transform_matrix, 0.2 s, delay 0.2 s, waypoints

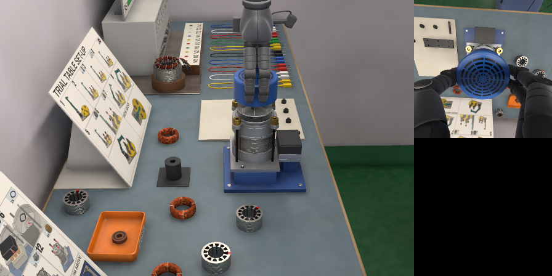R 668 -189 246, 0 -1 -100, -34 94 -1, 92, tips 0 -59 177, 15 56 178, -15 55 178. Base. Camera 383 782 727, 33 -78 -53, -93 -37 -3
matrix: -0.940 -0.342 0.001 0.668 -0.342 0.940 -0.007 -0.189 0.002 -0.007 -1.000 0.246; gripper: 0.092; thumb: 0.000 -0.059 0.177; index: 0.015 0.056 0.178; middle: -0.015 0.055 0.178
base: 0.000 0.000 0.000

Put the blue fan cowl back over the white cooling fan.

matrix: -0.938 -0.348 0.001 0.667 -0.348 0.938 -0.006 -0.188 0.001 -0.006 -1.000 0.221; gripper: 0.078; thumb: 0.000 -0.032 0.174; index: 0.015 0.034 0.176; middle: -0.015 0.033 0.176
